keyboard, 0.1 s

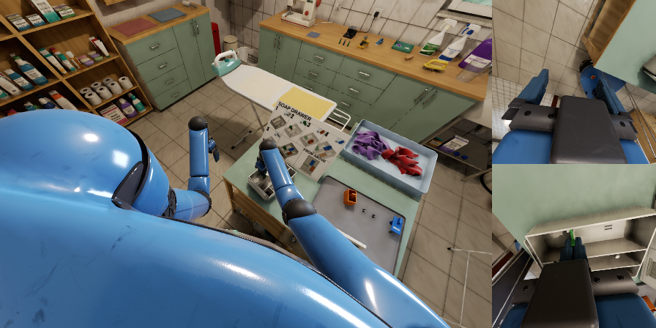R 97 800 432, 0 100 0, 75 0 66, 7. L -198 723 492, 0 100 0, 89 0 -45, 94. Base. Camera 861, 0 86 52, 100 0 0

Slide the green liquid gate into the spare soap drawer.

R> z25
